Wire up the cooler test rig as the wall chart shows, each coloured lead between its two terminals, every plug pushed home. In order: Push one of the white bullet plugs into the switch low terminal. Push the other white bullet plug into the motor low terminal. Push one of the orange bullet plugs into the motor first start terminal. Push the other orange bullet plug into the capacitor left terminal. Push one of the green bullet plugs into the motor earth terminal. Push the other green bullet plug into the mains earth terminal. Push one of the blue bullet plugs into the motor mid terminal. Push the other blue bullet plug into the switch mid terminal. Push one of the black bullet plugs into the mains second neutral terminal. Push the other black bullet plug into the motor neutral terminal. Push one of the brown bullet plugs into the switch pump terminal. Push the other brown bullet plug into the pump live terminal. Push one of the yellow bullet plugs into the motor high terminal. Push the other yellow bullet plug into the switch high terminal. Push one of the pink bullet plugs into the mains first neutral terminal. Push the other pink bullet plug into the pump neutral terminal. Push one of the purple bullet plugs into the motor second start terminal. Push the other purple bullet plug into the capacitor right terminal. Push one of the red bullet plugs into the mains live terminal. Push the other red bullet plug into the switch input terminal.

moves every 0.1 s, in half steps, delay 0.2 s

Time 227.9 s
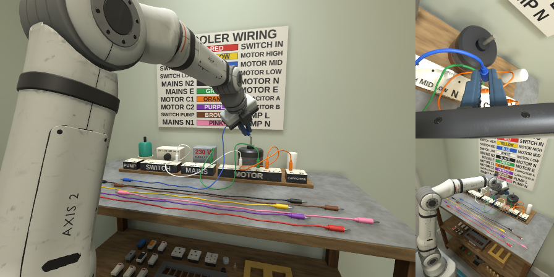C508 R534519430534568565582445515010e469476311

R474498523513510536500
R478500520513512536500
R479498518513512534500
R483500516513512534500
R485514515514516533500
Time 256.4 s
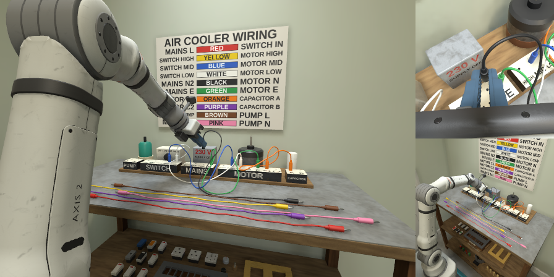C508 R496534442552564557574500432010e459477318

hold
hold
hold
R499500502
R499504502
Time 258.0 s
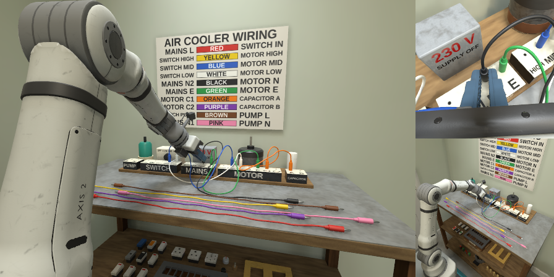C508 R496546441553563557573499432010e459478322

R499524502
R497524501
R497526501
R499502502499500502500
R499502502496500503500
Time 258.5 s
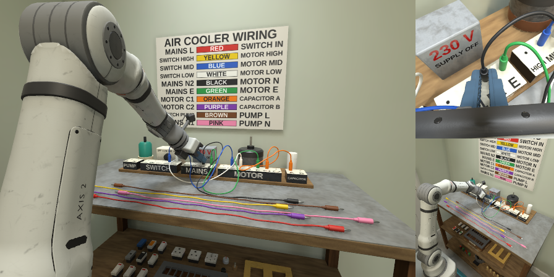C508 R496547441553562557573500432010e459479322

hold
hold
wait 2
R497500501499500502500
R497498501
hold
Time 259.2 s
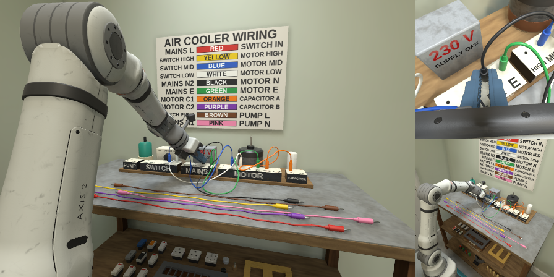C508 R496547442553563557573499432010e459479322

hold
R500500500500500500500
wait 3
R500500500500500500515
R500500500500500500507
hold
hold
R496494495
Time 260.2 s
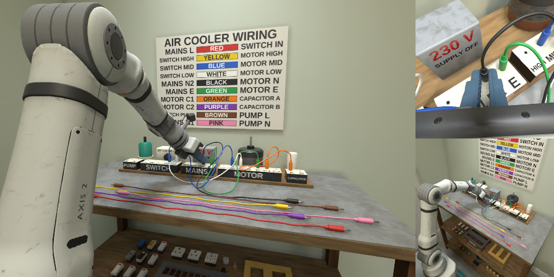C508 R496547442553563556573499432011e459479322

R485478485
R473460474499498502500
R466442466497496501500
R463436462490490497500
R467432464482482495500
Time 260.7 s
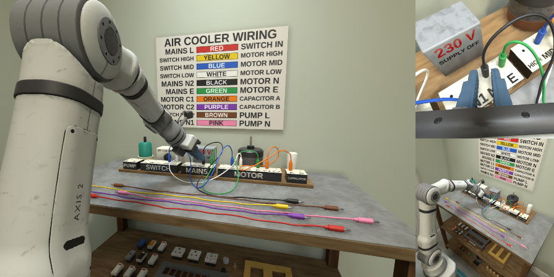C508 R493543439553564556573499432017e458477318

R474436468474476493500
R485446474471474491500
R495456475471474491500
R511466472471474491500
R524474467471474491500
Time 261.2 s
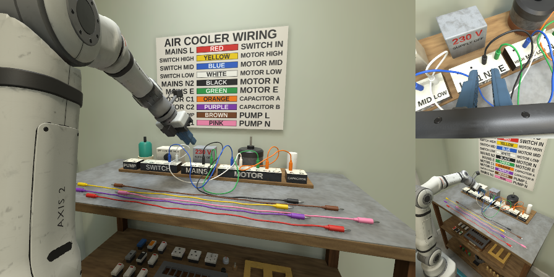C508 R485527430547570553583485446017e457475308

R534486466471474491500
R540494467471474491500
R542498468471474491500
R544502469471474491500
R545506467471474491500
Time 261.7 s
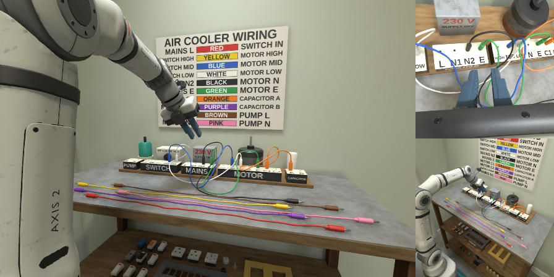C508 R492521422541580544591468473017e459474305

R544506469471474491500
R543506471471474491500
R544506469471474491500
R545506467471474491500
R545506467472474489500
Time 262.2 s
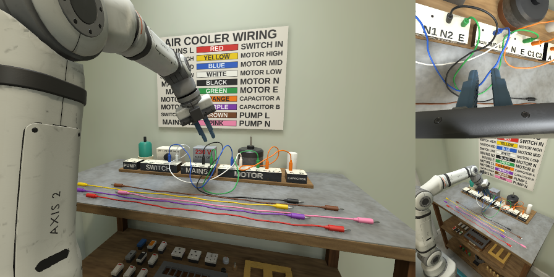C508 R503522414539587532591458504017e460475305

R544506469472474489500
R544506469471474491500
R545504470471474491500
R545504470471476491500
R544504469471476491500
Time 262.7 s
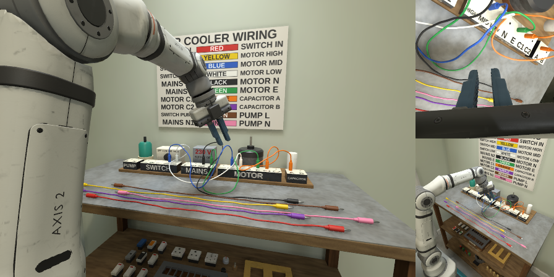C508 R515524405540590518582456536017e463475307

R545504470471474491500
R545504470472474489500
R545506470472474489500
R545506470471474491500
R545510470471474491500
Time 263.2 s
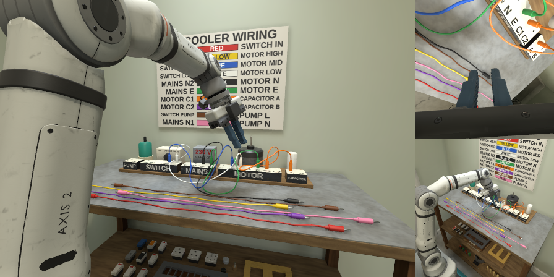C508 R527524398544590505567463564017e465475309

R545514472471474491500
R542520472472474489500
R541526474471474491500
R537530477471474491500
R535538480471474491500
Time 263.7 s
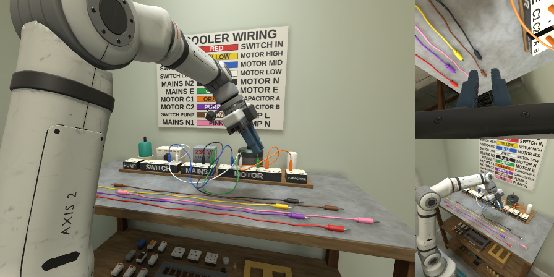C508 R538527390551585493547479586017e467476311

R531550485473476490500
R527568487477480492500
R523576492482484495500
R516570495
R511550497
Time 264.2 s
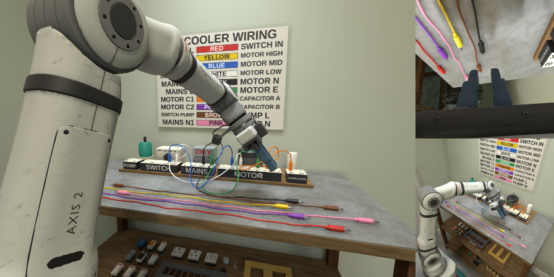C508 R547539386560579485526498596017e469477313

R505526498
hold
hold
hold
R516508495499500497500
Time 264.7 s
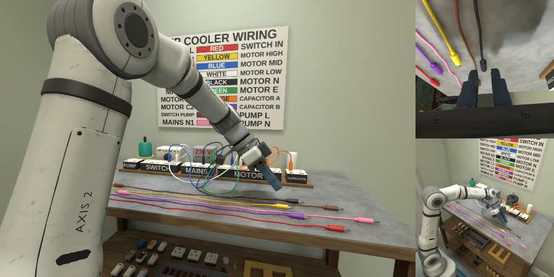C508 R550550385561577484523502597017e471478316

R534518491
R542526489
R537526490
R526524493
R515518497
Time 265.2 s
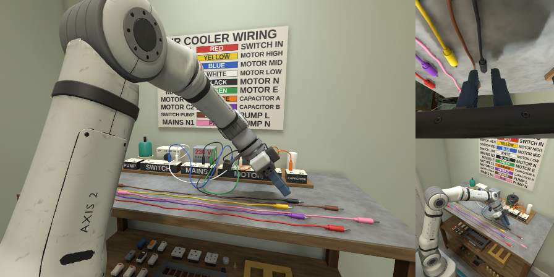C508 R556554384562577484523502597017e473479317

R506510501
R503504504
R502500505
R502500505
R500504504
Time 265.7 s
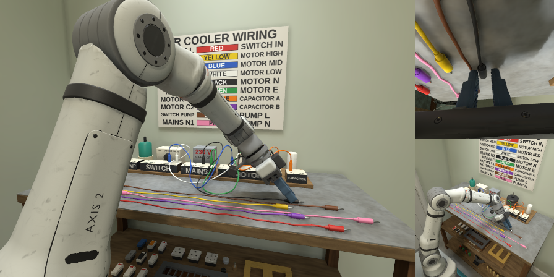C508 R559558384562577484523502597017e476479319

R498508504
hold
R500502500
hold
R501500498500500500483
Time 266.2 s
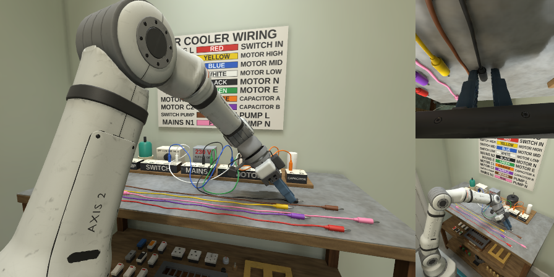C508 R559558384562577484523502597017e476480320

hold
R500500500
hold
hold
hold
R500474500
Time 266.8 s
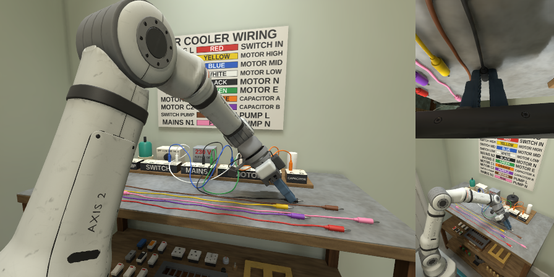C508 R559559384562577484523502597010e476480320

R502444501504500500500
R502418505514500496500
R502410510523500494500
R500414521532500492500
R500422530537500490500
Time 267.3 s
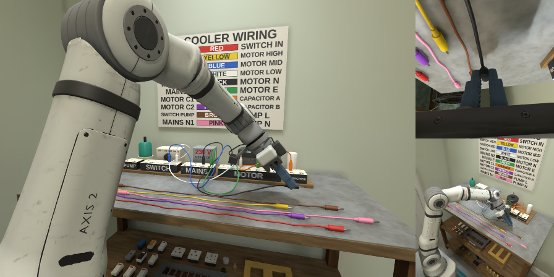C508 R560547385563576489523496597010e474478317

R498432538539500491500
R495434538539500491500
R495438540539500491500
R491442543540500489500
R489454546540500489500
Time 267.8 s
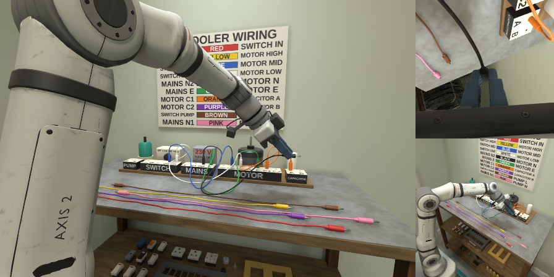C508 R559528393569571513521463590010e469476308

R487464545540498492500
R485476544540498494500
R484486543540500497500
R485494544539502503500
R487498541538502509500
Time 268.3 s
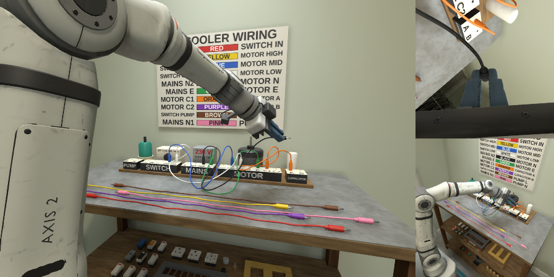C508 R556519404574557536518433572010e466475304

R487498536537502515500
R486500531535504519500
R488500527532504521500
R486500526530504525500
R485498524527506530500
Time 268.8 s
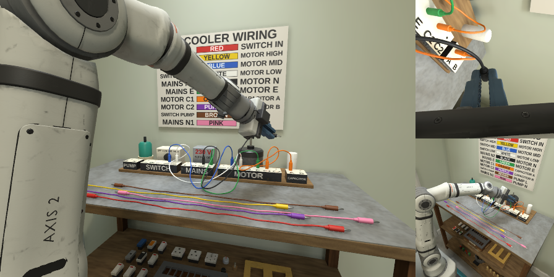C508 R552518414569551551528415545010e466475305

R484498521523506533500
R484500521518504534500
R483500523515502535500
R483500523514502537500
R483500523512500538500
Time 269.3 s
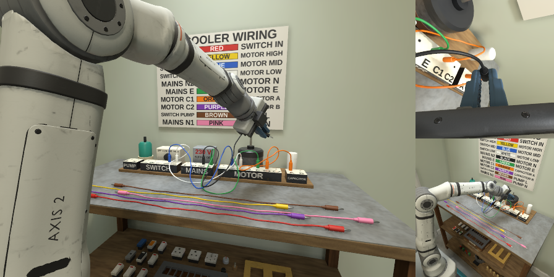C508 R548519420557557560553419526010e467475306

R483500523509500539500
R483498523509500539500
R483500520511502540500
R484500521511504540500
R487500520509508539500
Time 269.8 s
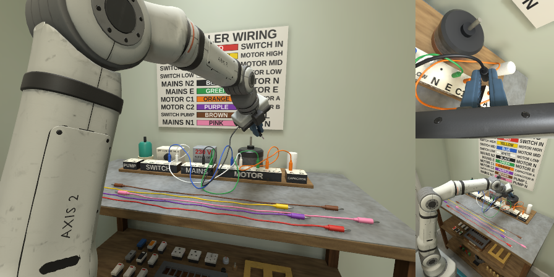C508 R544519426536567565578440518010e470476310

R489500521510510537500
R490500519513512536500
R491498518513512536500
R493500517513512536500
R493502517513514534500
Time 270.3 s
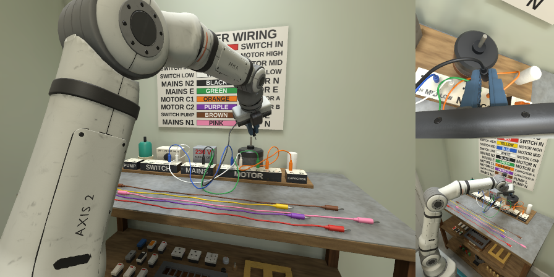C508 R541519431519569569594468506010e475478315

R494514515514518533500
R495530513514520530500
R498562508509520521500
R498586504505520512500
R496588495503514504500
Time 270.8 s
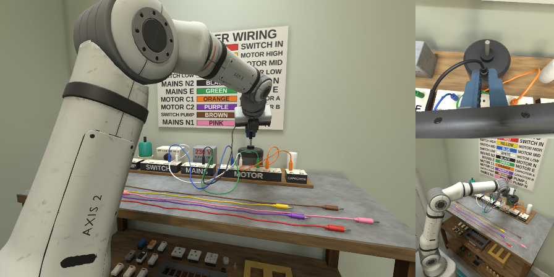C508 R539523435510565575599496490010e477479317

R494572486
R494544477500502500500
R496524473
R499510481
R499506493
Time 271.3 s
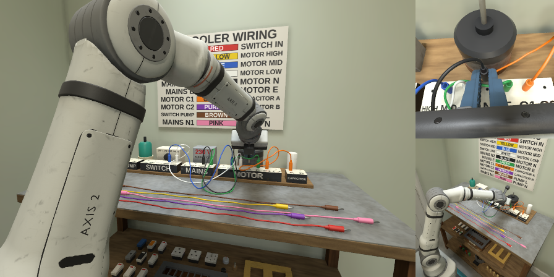C508 R538541432515564576598500481010e476479317

hold
hold
hold
R500504500
R500508500
R500512500
